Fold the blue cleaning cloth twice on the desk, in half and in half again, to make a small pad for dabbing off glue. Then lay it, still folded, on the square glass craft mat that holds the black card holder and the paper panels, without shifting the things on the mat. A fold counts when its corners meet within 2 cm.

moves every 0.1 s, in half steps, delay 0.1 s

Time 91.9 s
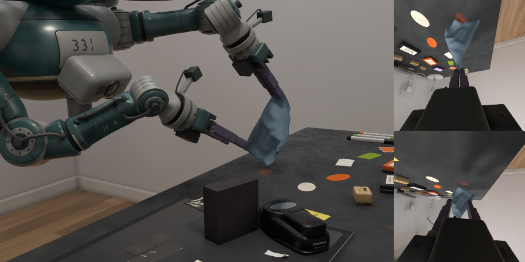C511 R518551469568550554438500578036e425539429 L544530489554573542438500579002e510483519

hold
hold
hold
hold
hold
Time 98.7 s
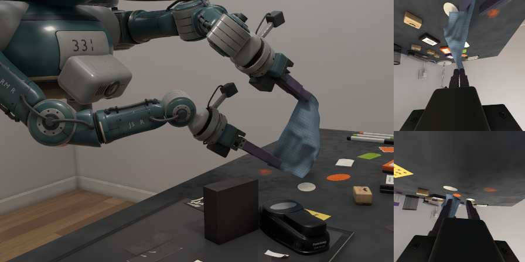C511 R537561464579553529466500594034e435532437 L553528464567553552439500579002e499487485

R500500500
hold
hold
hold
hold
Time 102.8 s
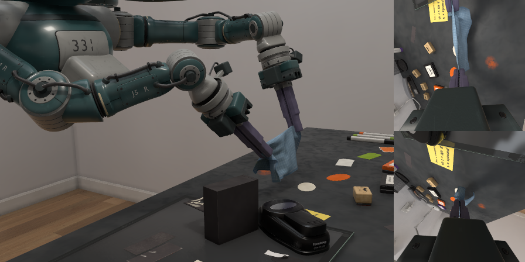C511 R531552447561571534427533560002e440520420 L551548475523594474427534559002e509493537

R497494497492492501500 L499514503484500509500
R497496497 L501510502491500504500
R498498496498498501500
R498500496
hold
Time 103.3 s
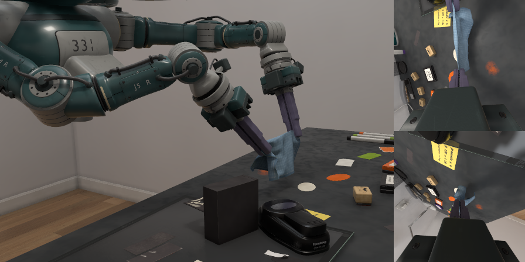C511 R531551446559573534424536555002e441518420 L551551475518592465425536555002e507495541

hold
hold
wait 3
R498502496490504507500 L500502500503498497500
R497502493480510513500 L498502496506496495500
R493502490474512516500 L497504493508496492500
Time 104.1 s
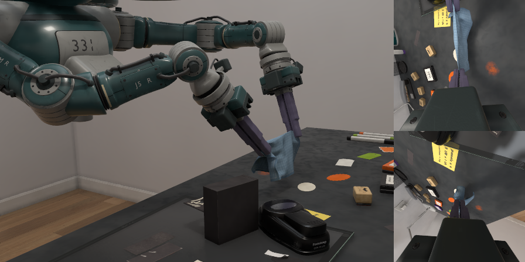C511 R530551446558576530424536554002e442517420 L551551474519592465425536554002e507495541

R492504488474512516500 L498504490506496493500
R492504486476512515500 L496504491506496493500
R492504488476512515500 L496504491506496495500
R493502490476512515500 L497504493506498495500
R493504490475510513500 L496504495504498494500
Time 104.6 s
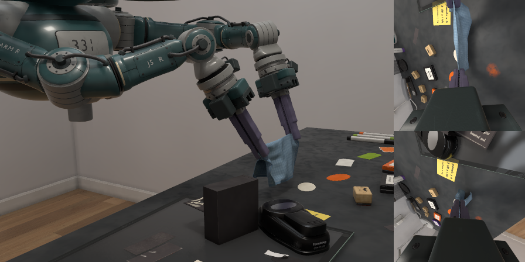C511 R529552444550586510425537555002e446511425 L550551472525592471425537554002e508495539

R490508498478508505500 L492508501499498492500
R484514507483504497500e493516494 L484516509495498489500
R471520519490502491500 L472522521492500488500
R461524526492500492500 L462524528491500491500
R452526535494500496500 L452526535495500494500
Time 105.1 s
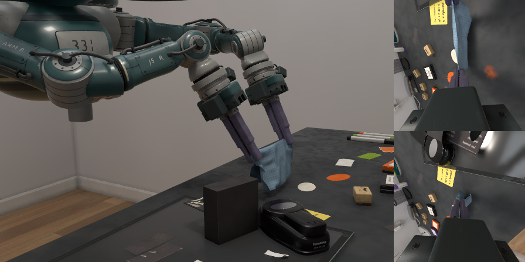C511 R525555445549587492428545552002e447512427 L546555474533589469428545552002e507496543

R445528540496502500500 L447528539
R443530539496502502500 L445530540
R446532537497502503500 L447532539
R454534534e479540518 L452532535
R460532529499502503500e476542526 L461532530
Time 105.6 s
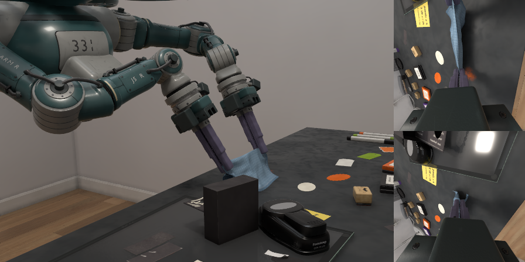C511 R512562454549586489429547552002e441522426 L533562483535588468428547552002e500497555

R469526523496502502500e479536527 L469526525
R475518518496502502500e485524520 L475520518
R486512508 L485510511
R495504502 L495504504
hold
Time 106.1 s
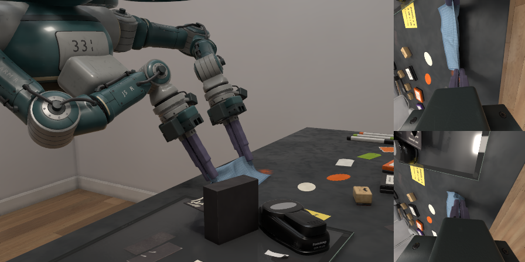C511 R505567459548587487429547552002e437529431 L527567488535588468428547552002e497497559

hold
R500500500500500500514 L500500500500500500514
hold
hold
hold
hold
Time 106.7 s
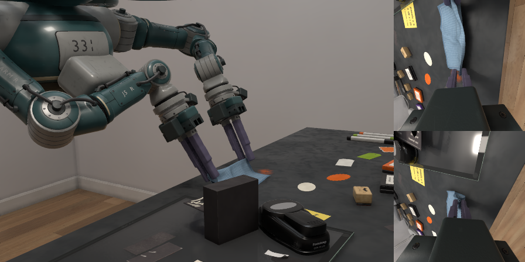C511 R505567458548587487429547552012e437529431 L527567488534588468428547552016e497497559

hold
hold
R487498495508500512500 L499496513502506499500
R471496489518500525500 L499490531504512500500
R468486482524500535500 L497482532509526500500
R472472477525498537508 L497476517513538501526
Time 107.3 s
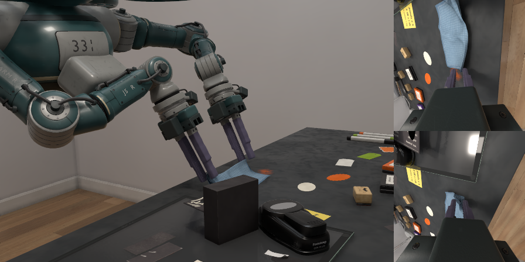C511 R504567458543589489426542553016e437529430 L527567490534588468430547554016e495496562

R474462466521488532500 L499472498516546502500
R468460453511472526500 L498474490518550501500
R460466439501454517500e497472438 L496480480518552501500
R455472433495442509500e486466419 L494488472518554501500
R452476427492438506500e476456408 L497494464519554503500
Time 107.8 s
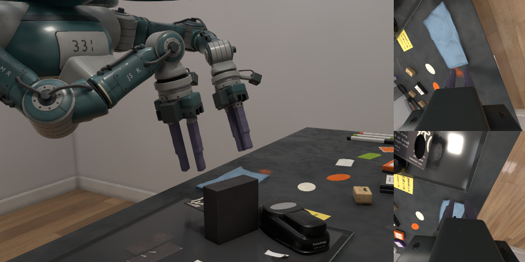C511 R495559448517598508411512543024e439523422 L526560491521593470456537582022e496494561

R451476425492436506500e473446409 L497496460520554500500
R452476427492436506500e470440417 L497498458520552500500
R452476427491434504500e463436422 L495498459520552500500
R452476427491434504500e458434431 L495498459518552501500
R452476427492434506500e457438443 L496498460518552501500
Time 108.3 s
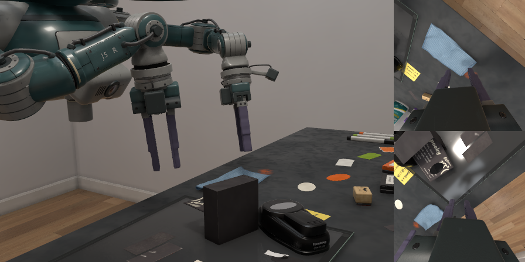C511 R483552430509599508401510490024e432510400 L525559482508597479498521598042e505496548

R451476430492436506500e459456457 L496502462518552501500
R450476428492436506500e454460461 L494506463518552501500
R453478429491438504500e454460466 L492514466517548499500
R458480435491442504500 L490520474515542500500
R465482446493450503500 L492524482513536499500
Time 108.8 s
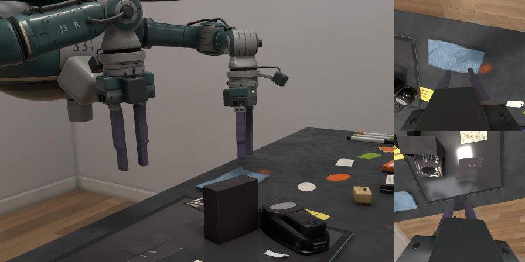C511 R471546412502600503421504439024e420498388 L523560472501600492540507591042e510497531

R473486459495460504500 L492524488509530500500
R482492475497476503500 L495516494506518499500
L497508497
R499498498
hold
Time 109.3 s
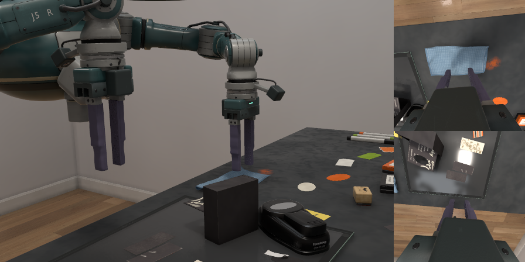C511 R465543403500600500442500419024e414495385 L522565469500600500559500581042e510499523

hold
L492502482498504501500
L483504462498508501500
L475506443500512500500
L474508442500512500500
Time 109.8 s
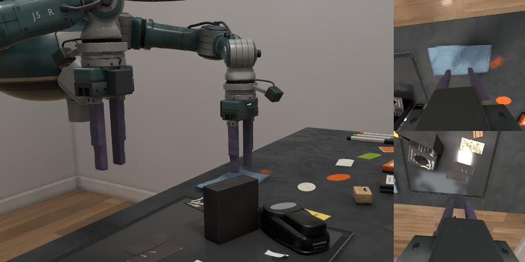C511 R466543403500600500441500419024e415495385 L521565467500600500560500580042e510499521

L480522456500510500500
L489534476
L494538492
L497530497
L500518500
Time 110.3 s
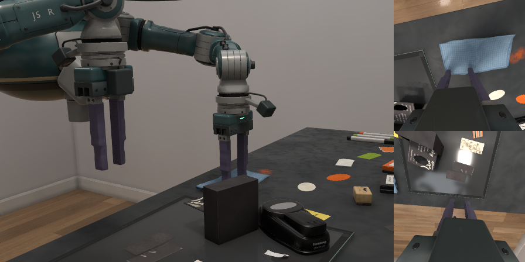C511 R466543403500600500441500419024e415495385 L516571457500600500566500575042e509503511

hold
hold
L500498500
L500484500e503488501
L501470502e505478506
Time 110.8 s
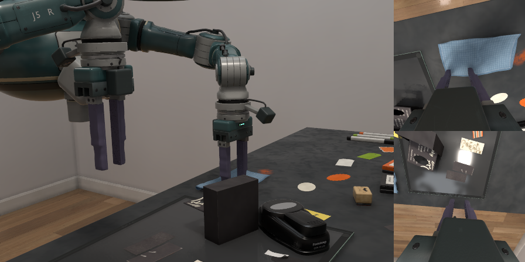C511 R466543403500600500441500419024e415495385 L516573457500600500566500576042e508504511

L504466518
L506472539
L507482554
L507490560
L507496554
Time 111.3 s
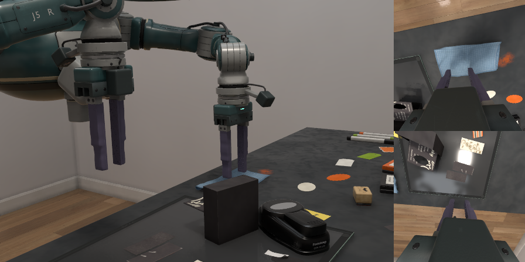C511 R466543403500600500441500419024e415495385 L517566465500600499566500576042e510499518

L506500543
L504500524
L502500510
hold
L500500500
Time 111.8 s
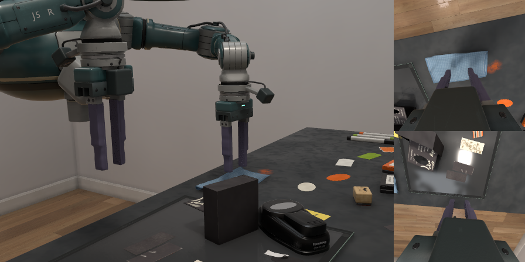C511 R466543403500600500441500419024e415495385 L518566472500600500566500576042e510499527

hold
L500508500
L498524501500502500500
L498534501
L498534501
L500524500
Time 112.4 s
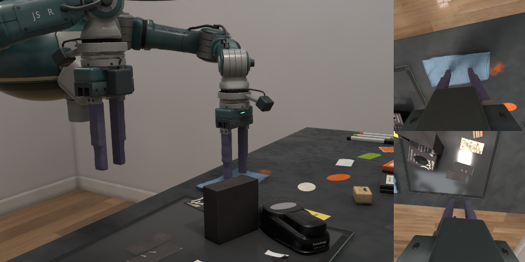C511 R466543403500600500441500419024e415495385 L518571472500600500566500575042e510501526

L500516500
L500508500
L500506500
L500506500500500500490
L500506500500500500490
L500506500500500500490
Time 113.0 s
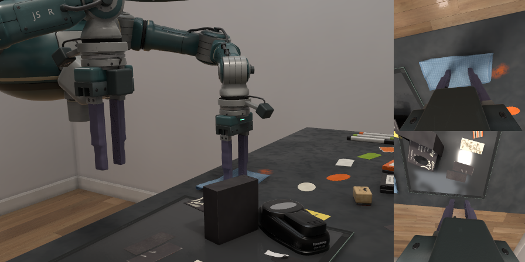C511 R466543403500600500441500419024e415495385 L518573472500600500566500575042e509502526

hold
L498506501500500500490
hold
hold
hold
L498504501501500502490
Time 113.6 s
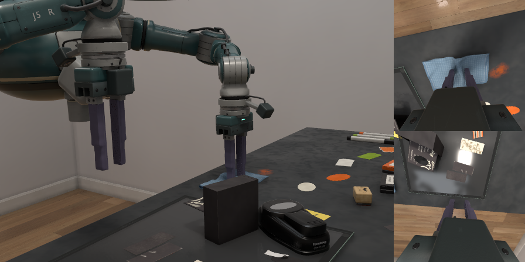C511 R466543403500600500441500419024e415495385 L518573472500600500566500575025e509502526

L498506501501500502490
hold
L496506500500500500503
L496504500500500500494
hold
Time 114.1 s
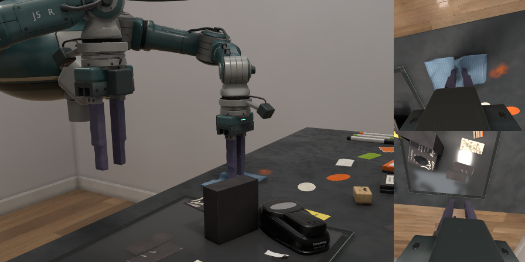C511 R466543403500600500441500419024e415495385 L518573472500600500566500575015e509502526

L498506501
hold
hold
hold
L496506502500500500495
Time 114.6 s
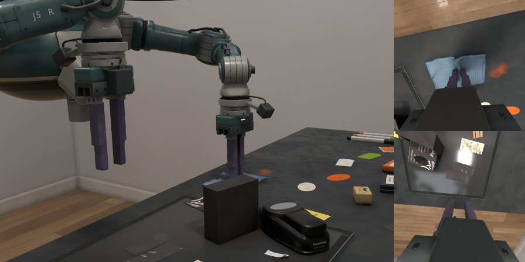C511 R466543403500600500441500419024e415495385 L518573472500600500566500575009e509502526

hold
hold
hold
hold
L498506501503500501490
hold
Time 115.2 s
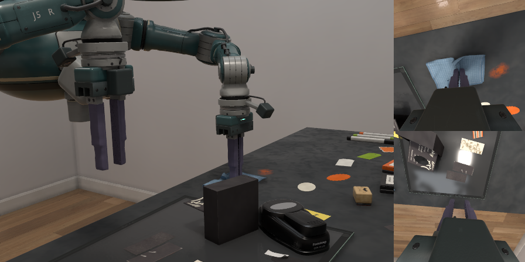C511 R466543403500600500441500419024e415495385 L518573472500600500566500575003e509502526

L496506502500500500500
L496504502
L498502501
hold
L498500501
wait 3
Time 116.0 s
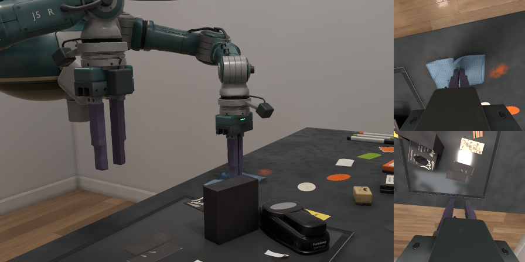C511 R466543403500600500441500419024e415495385 L518573472500600500566500575003e509502526

L500480500
L500458500
L503436501
L506430504504500500500
L517436508510500493500
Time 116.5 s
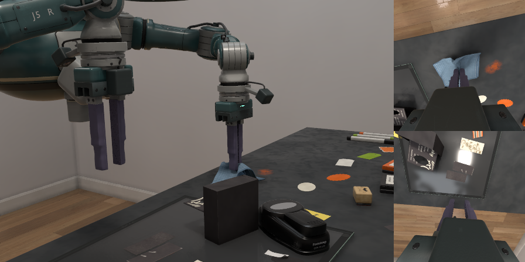C511 R466543403500600500441500419024e415495385 L518566472500600500566500575003e510499527

L525446513519500485500
L529460516521500482500
L527468516521500482500
L524476514518500486500
L517482508512500488500
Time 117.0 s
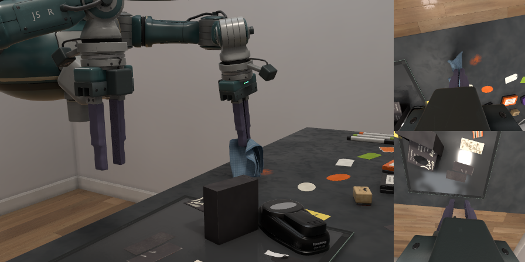C511 R466543403500600500441500419024e415495385 L524553476512598514565482574003e511493523

L511490504508500492500
L503496503
hold
L500500500
hold
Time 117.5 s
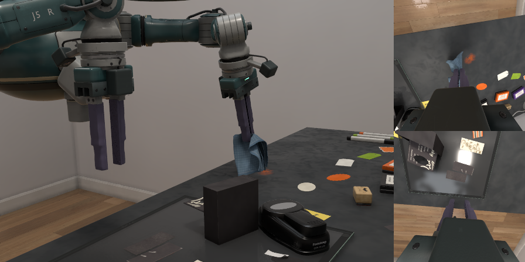C511 R466543403500600500441500419024e415495385 L526551477516597519564475573003e511492521

hold
hold
L500500500500498500500
L500500500497484499500
L500500500496466495500
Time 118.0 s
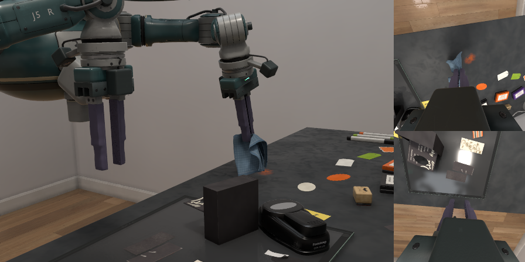C511 R466543403500600500441500419024e415495385 L526551476516597519563476574003e511492521

L498500501493450490500
L498498501492440488500
L499498503490432487500
L499498503490426487500e500498500
L499500503489422485500
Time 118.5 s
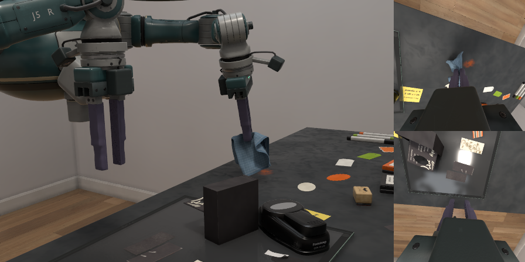C511 R466543403500600500441500419024e415495385 L526551477515597519520478595003e511493520

L500498500489420485500
L498500501488420483500
L499498503489422481500
L499498503490422478500
L499500503492422477500
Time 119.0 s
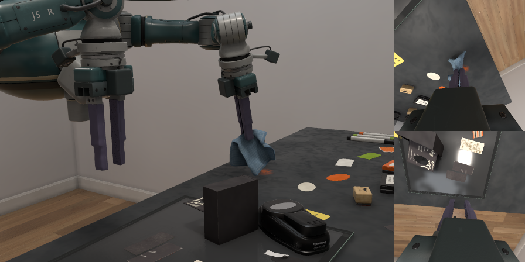C511 R466543403500600500441500419024e415495385 L525551477516597520454489588003e511493521

L498500501492422477500e501490487
L498500501492422477500
L500498500492422477500e501482487
L498500501494422476500e500482485
L501500502493426470500
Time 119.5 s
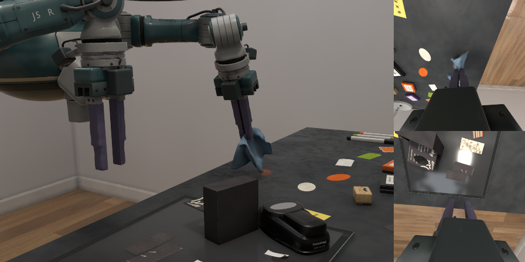C511 R466543403500600500441500419024e415495385 L525551477519595525412506547003e511492518

Re500500500 L498500501494428463500e498484477
L497502503497430458500e495476469
L498500501498432455500e492468458
L499500503498434455500e490478452
L498498501496436456500
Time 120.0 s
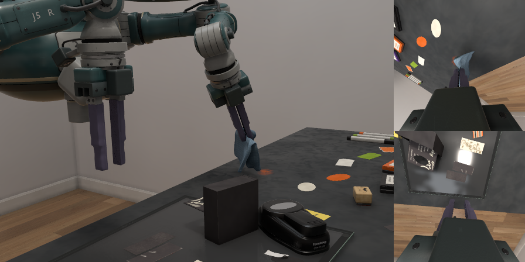C511 R466543403500600500441500419024e415496385 L525551478532587537410540484003e510487511

L499500503496444462500e489500461
L499500503498452466500
L501500502499460472500
L500500500499470478500
hold
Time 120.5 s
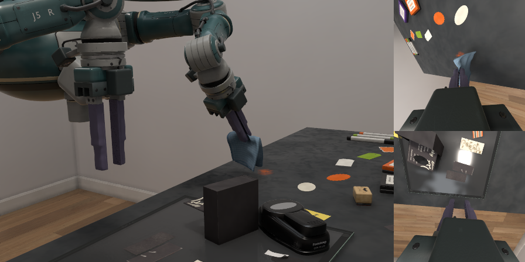C511 R466543403500600500441500419024e415495385 L525551478537578550437561451003e507486501

L500500500500494496500
hold
hold
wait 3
L496514495501498497500e493496485
L491528489502498495500e488500473
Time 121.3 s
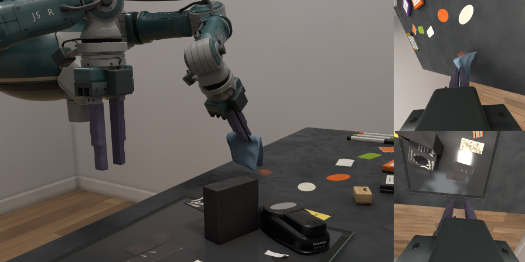C511 R466543403500600500441500419024e415495385 L524551478537577552444564447003e507487500

L483536477501496493500e482514460
L476534467499496494500e480524454
L471528454498494495500e472526451
L466522449496494495500e467522447
L465518446496494495500e463520451
